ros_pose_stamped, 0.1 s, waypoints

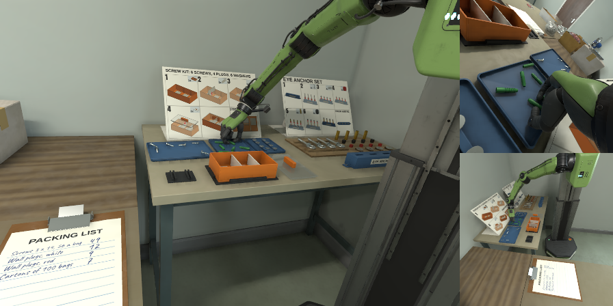R 105 -644 802, -1 -6 -100, 98 18 -2, 9, tips 18 30 106, 17 65 108, 6 43 74, -10 40 66. Base. Camera 624 180 1156, -49 -78 -37, -86 49 11
pose: {position: {x: 0.1053, y: -0.6441, z: 0.8023}, orientation: {x: 0.639, y: 0.769, z: -0.026, w: 0.018}}
gripper: {position: 0.0092}
thumb: {thumb_x: 0.0179, thumb_y: 0.0296, thumb_z: 0.1062}
index: {index_x: 0.0175, index_y: 0.0648, index_z: 0.1083}
middle: {middle_x: 0.0060, middle_y: 0.0430, middle_z: 0.0739}
ring: {ring_x: -0.0099, ring_y: 0.0399, ring_z: 0.0660}
base: {forward: 0.0000, left: 0.0000, turn_left: 0.000}

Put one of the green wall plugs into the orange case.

pose: {position: {x: 0.1047, y: -0.6443, z: 0.7995}, orientation: {x: 0.642, y: 0.766, z: -0.026, w: 0.020}}
gripper: {position: 0.0094}
thumb: {thumb_x: 0.0174, thumb_y: 0.0291, thumb_z: 0.1063}
index: {index_x: 0.0175, index_y: 0.0645, index_z: 0.1082}
middle: {middle_x: 0.0059, middle_y: 0.0433, middle_z: 0.0727}
ring: {ring_x: -0.0095, ring_y: 0.0402, ring_z: 0.0653}
